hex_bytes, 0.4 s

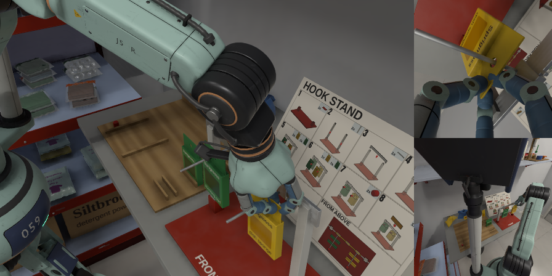R 88 431 419, 26 95 19, 80 -32 50, 5, tips 0 -3 144, 11 9 149, -11 9 149. Base. Camera 672, -2 58 82, 100 4 0

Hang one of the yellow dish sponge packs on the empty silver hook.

800800800800800800E1880073384384F8728137B686E811800800800
